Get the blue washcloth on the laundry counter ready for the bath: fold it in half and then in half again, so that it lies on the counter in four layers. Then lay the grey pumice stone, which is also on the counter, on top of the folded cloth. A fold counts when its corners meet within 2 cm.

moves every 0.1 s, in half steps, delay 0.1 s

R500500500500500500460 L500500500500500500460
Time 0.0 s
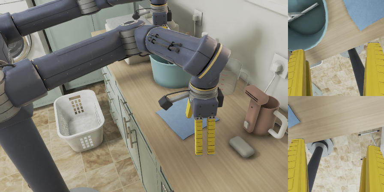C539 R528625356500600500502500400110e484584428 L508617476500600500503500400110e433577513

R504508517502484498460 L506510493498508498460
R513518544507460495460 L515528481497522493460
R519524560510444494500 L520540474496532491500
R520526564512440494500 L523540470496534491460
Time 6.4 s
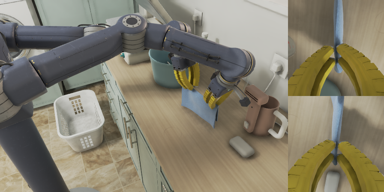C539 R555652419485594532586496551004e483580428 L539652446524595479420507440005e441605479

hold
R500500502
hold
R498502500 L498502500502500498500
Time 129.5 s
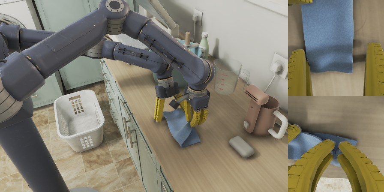C539 R536669410500600500532500405007e468570445 L517681431515590459405501468110e433624497

hold
R502506498e503498495
R505512497
R505514495
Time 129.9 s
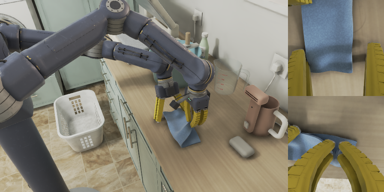C539 R537670410500600500532500405007e468570445 L517681431514590459405501468110e433624497

R503514495
R503514495
R505514495
hold
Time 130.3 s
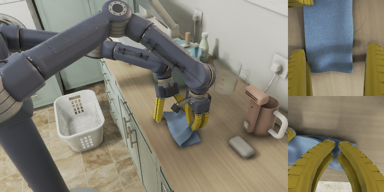C539 R537673409499600500532500405007e470573444 L517681431514590459405501468110e433624497

R502502498500500498500
R500500500
hold
R500500500500500500540
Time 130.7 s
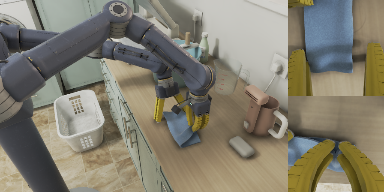C539 R538674409500600500532500405007e470573443 L517681431514590459405500468110e433624497

R501500494500500500540
R503500488500500500540
R505500487500500500540
R505500487500500500540
R505498487500500500529
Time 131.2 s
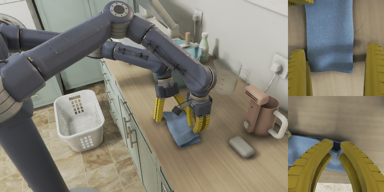C539 R538674407500600500532500405021e471573442 L517681431514590459405501468110e433624497

R505496489
R504488493
R501478494
R501468496e497474495
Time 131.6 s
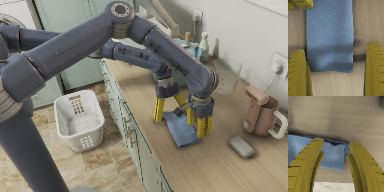C539 R539672404500600500532500405051e472573441 L517681431514590459405500468110e433624497

R500466500e497472497
R500478500
R500492500
hold
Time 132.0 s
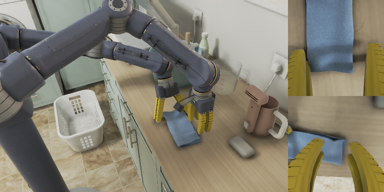C539 R539666404501600500532500405051e471568441 L517681431514590459405500468110e433624497

hold
R500500500500500500507 L503486507
L505470515
L499456524
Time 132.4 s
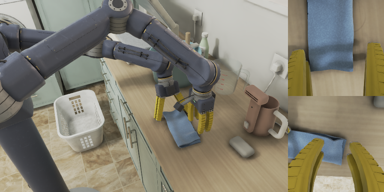C539 R539666404500600500532500405051e472568441 L517679432514590459405500468110e433623498

L492454527
Re505482489 L491472521
Re510464476
Re513460470
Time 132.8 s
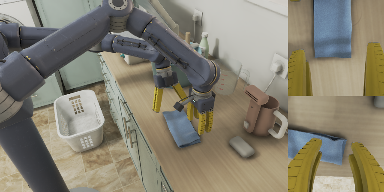C539 R539666404500600500532500405058e472566440 L516672436515590459405501468110e433619504

Re513460470 L500500498
R495496505e506462475 L494498509500498502500
R478486514e488466497 L476492534500492502500
R464478523e471470520 L460486559500486500500
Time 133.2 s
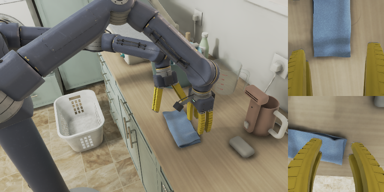C539 R538666404500600500532500405058e474558434 L515671438514590459406500466110e433619505

R457474527e463472528 L452484569498482500500
R457476525500500502500e463474527 L450488569498482500500
R459474526e462474524 L448490568500484500500
R459474526e459476526 L455490562500486502500
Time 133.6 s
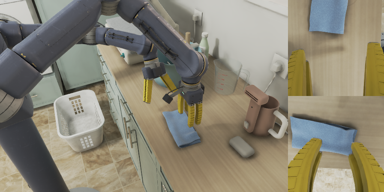C539 R529660410500600500532500405058e467551439 L505668452521590461411501454110e424619524

R459476526e459476526 L476494535500492502500
R465480521e465480521 L493500511
R481488512e481490512
Re495496503 L500500500
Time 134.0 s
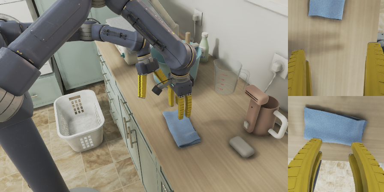C539 R521655415500600500532500405058e458546444 L500667459522590462414500450110e418618533

hold
hold
R503536503500502500500
R506570508500506500500
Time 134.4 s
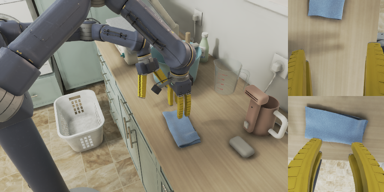C539 R521656415500600500532500405058e457545444 L500667459522590463414500450110e418618533

R508584508500508500500e527558506
R508578508500506500500e524552501
R505566505500504500500e520548502
R503554505500504498500e514540503
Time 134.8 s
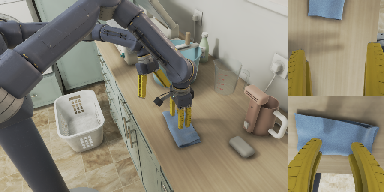C539 R523671417499600500528500404058e463557445 L500667459522590463414500450110e418618533

R502540502e510528502
R502528500e508518500
R500514500
hold
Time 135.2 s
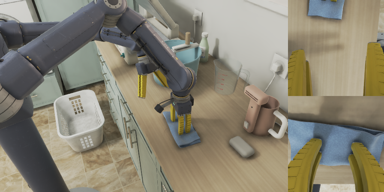C539 R523680417500600500526500404058e465564446 L500667459522590463414500450110e418618533

hold
hold
R500508500500500500490
R500510500500500500490
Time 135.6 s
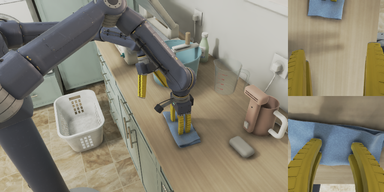C539 R523680417500600500526500404058e465564446 L500667459522590462414500450110e418618533

R500508500500500502490
hold
hold
R498508500500500500490
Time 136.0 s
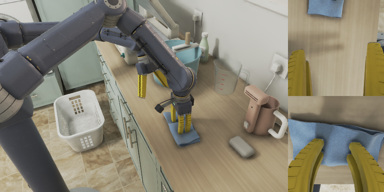C539 R524680417500600500526500403050e465564446 L500667459522590462414500450110e418618533

R498508500500500500490
R498508500500498500490
hold
R498510500500500500490
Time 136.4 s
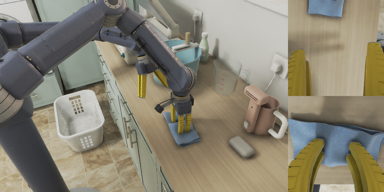C539 R524680417500600500527500404044e465564446 L500667459522590462414500450110e418618533

R498510502500500500490
R498510502500500502490
R498510500500500502490
R498508500500500500490
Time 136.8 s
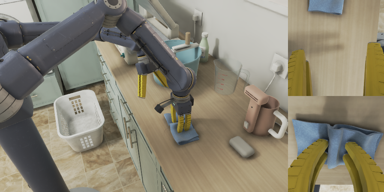C539 R524681418500600500527500404033e465564446 L500667459522590462414500450110e418618533

R498508500500500500490
R498508500500500500490
R498508500500500502490
R498508500500500502490
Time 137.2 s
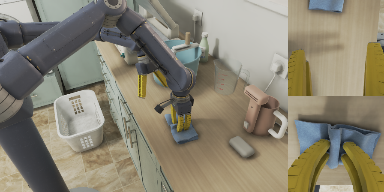C539 R524681418501600500527500404025e465564446 L500667459522590462414500450110e418618533

R500508500500500500490
R498508500500500500490
R498508500500500500491
R498506500500500500492
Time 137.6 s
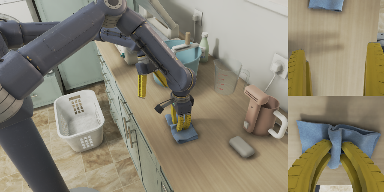C539 R524681418500600500527500404015e465565446 L500667459522590462414500450110e418618533

R498506498500500500494
R500506498500500502495
R500506498500500502495
R500506498500500500495
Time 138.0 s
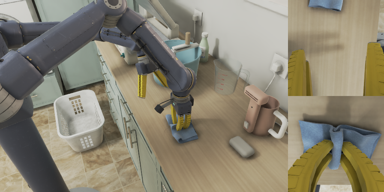C539 R524681418500600500527500404011e465565446 L500667459522590462414500450110e418618533

hold
hold
hold
R497482503
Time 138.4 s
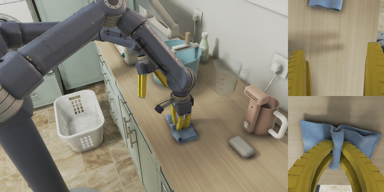C539 R524681418500600501527500404009e465564446 L500667459522590462414500450110e418618533

R495458511
R493446521507502504500e490454491
R492444525517502506500
R491444529527500508500
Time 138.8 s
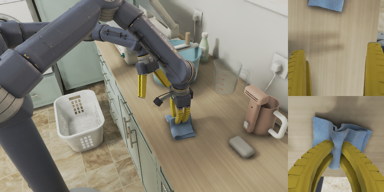C539 R523672421499600505526505404008e463559446 L500667459522590462414500450110e418618533

R490444537533500509500
R491446539535500510500
R490448535533500509500e512462466
R493466521519500506500e504484484
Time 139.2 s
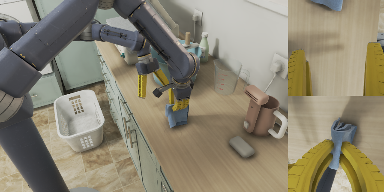C539 R521660428493596528525528408008e465546437 L500667459522590462414500450110e418618533

Re503496495
hold
R500500498502500500500
R500500500
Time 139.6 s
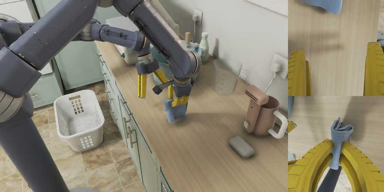C539 R520657430491594533525534409008e466544435 L500667459522590462414500450110e418618533

hold
hold
hold
hold
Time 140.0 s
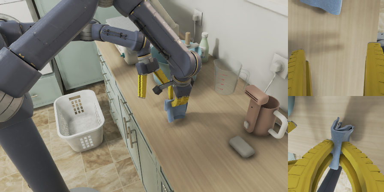C539 R520657430491594533525534409008e466543435 L500667459522590462414500450110e418618533

hold
hold
hold
hold
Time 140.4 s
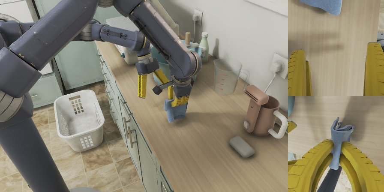C539 R520657430491594533525534409008e466543435 L500667459522590462414500450110e418618533

hold
R500504500515500505500e520508482
R500508498529500509500e542516460
R501508494535500510500e550518452
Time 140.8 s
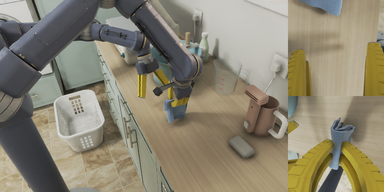C539 R520658430489591540524541412008e468544433 L500667459522590462414500450110e418618533

R500506498535500510500e550522450
R500508498535500510500e549528448
R503506497535500510500e549532448
R501506496535500510500e547536447
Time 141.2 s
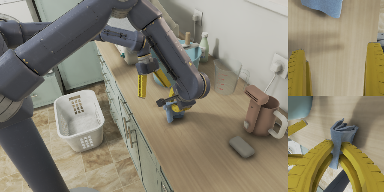C539 R520660430483577561520564426008e478549423 L500667459522590462414500450110e418618533

R501508494535500508500e544540449
R505512485527500506500e539542455
R508516473519500506500e530544468
R511520461e522548484
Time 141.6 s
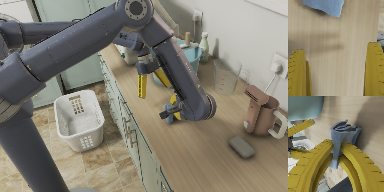C539 R521662427479561577516580442007e487558413 L500667459522590462414500450110e418618533

R513524452e515550497
R513522450498502500500e509550506
R513522450495502497500e505550513
R513524450491500496500e503548513
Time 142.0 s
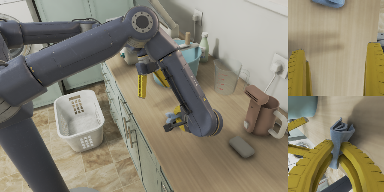C539 R524666417479560577515580442007e491568411 L500667459522590462414500450110e418618533

R513524454488500497500e502542509
R512522456488500497500e503532505
R512522458487500495500e502524500
R511520461485500495500
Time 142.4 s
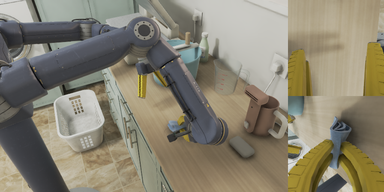C539 R526671406480567572518574436008e492577413 L500667459522590463414500450110e418618533

R509516469484500496500
R506508483
hold
hold
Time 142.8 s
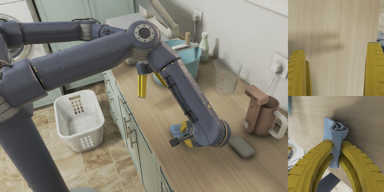C539 R528674401482573566519569430008e492581414 L500667459522590462414500450110e418618533

hold
R498486508500496500500 L504496484481482512460
R495470515502492500500 L508492467462464522460
R494464517502492500500 L509490461457460525460
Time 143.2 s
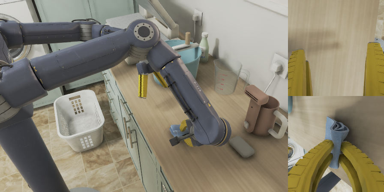C539 R528672402480573566521569430008e491580414 L501667456521587456419490442110e418619533

R495464515504492501500 L509488459457460525500
R495464511503488503500 L509488459455460525500
R494464507505486503500 L511490461455460525460
R491464502505482503500 L511490461455460525470
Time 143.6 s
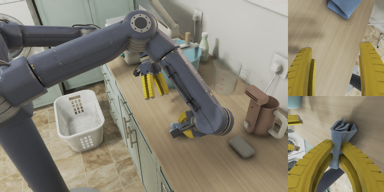C539 R526664405475571565525570433008e490573415 L503664447521574436445454430084e417625531

R490462498507478504500 L511488459455460525500
R489462493507476504500 L509488461455460525500
R490466491508478502500 L510488463455458525500
R495478497506486501500 L510490463455458525500
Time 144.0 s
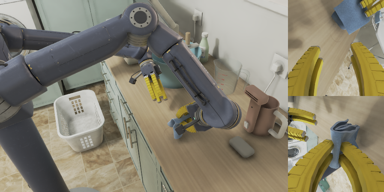C539 R524657404464568564532574440007e491566410 L505662440529557423474427436061e414634530

L510488463455460525500
R500500500 L510488463455460525500e483534494
L510490465458462523500
L505494479475476513500
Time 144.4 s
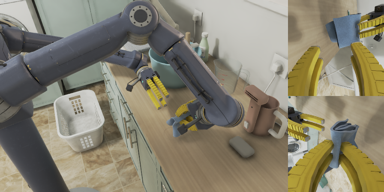C539 R524654404460566563535575444007e491564407 L507659431547536419511407465061e410643528

L502498492491492504500
hold
hold
hold
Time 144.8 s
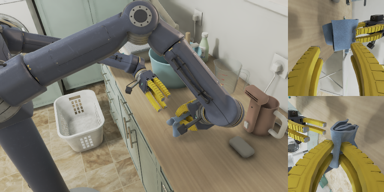C539 R524654404460566564535575444007e491564407 L508658429551532420517405474061e409645528

Le503492505
Le508478512
Le509468514
R500492500 L500492500498500498500e507474514
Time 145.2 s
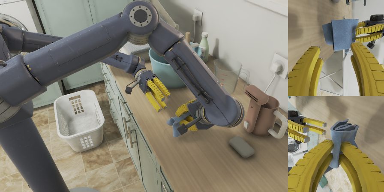C539 R524654404460566564535575444007e491564407 L508658429551531420517405474061e410643529

R500468502495500497500 L502466500489500493500e497500505
R499446504491500494500 L503442503482500488500
R499438506491498494500 L503432503479500485500
R500440502491498494500 L506434499478500487500
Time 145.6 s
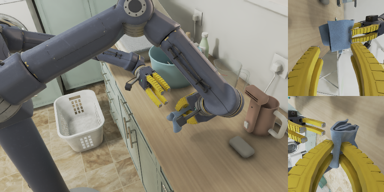C539 R523646404462570561537571441007e489558410 L508650429553521417511402482061e409642530

R500440502491500494500 L507438497476500486500
R499438504491500494500 L504442499477500484500
R501438504491498496500 L507448497475500484500
R499440504491498496500 L507452495473500484500
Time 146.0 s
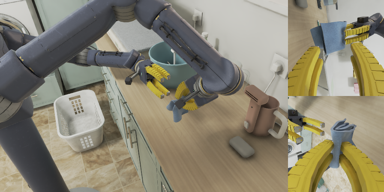C539 R523633405466576555541565436007e482549416 L510636429553501415500400499061e407650525

R499440504491500494500 L507458495471500481500
R499440504491500494500 L507462495469500481500
R502440502491500494500 L510468494469498481500
R502438502491498494500 L510470492469498481500
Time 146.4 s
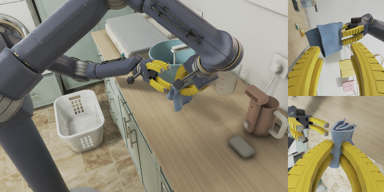C539 R523619406469581550543558431007e475540420 L511627428551476418487403520061e404664510

R499438504491498494500e470462507 L508470492469500481500
R499440504491500496500e470464507 L508470492469500481500
R500440502491500496500e470468507 L508470494469498481500
R502446502491500494500e474474506 L507474495473498484500
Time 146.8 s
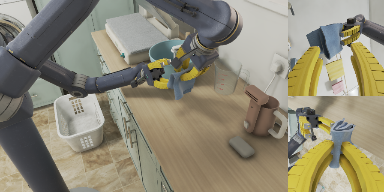C539 R523606406473586543546551427008e468533423 L513620426546451426474413541061e404672488

R500470502 L503484497
R500492502
L502500500498500500500
hold
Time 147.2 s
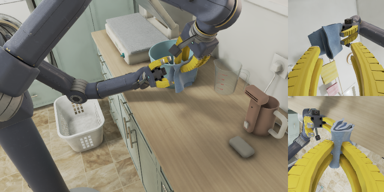C539 R523600407475588541547548426008e465529424 L514618426544442431469418549061e405673478

L500500500500500500500
hold
hold
hold
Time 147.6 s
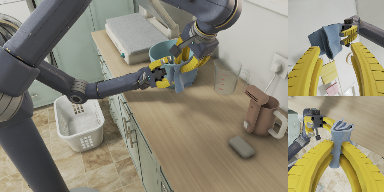C539 R523600407475588541547548426008e465529424 L514618426544442431469419549061e405673477

hold
hold
hold
hold
Le501496515
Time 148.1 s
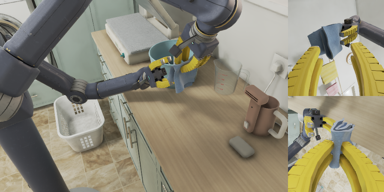C539 R523600407475588541547548426008e465529424 L514618426544442431469419549061e405673477

Le502494527
L500500500e504494530
L507498487e510490510
L517492469
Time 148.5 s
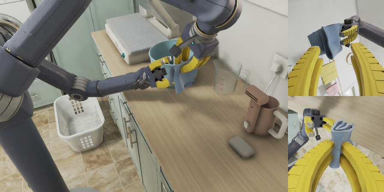C539 R523600407475588541547548426008e465529424 L514618426544442431469419549061e406672482

L525490461e526478477
L525490461e528474486
L522488468e523478491
L516484475e520480494
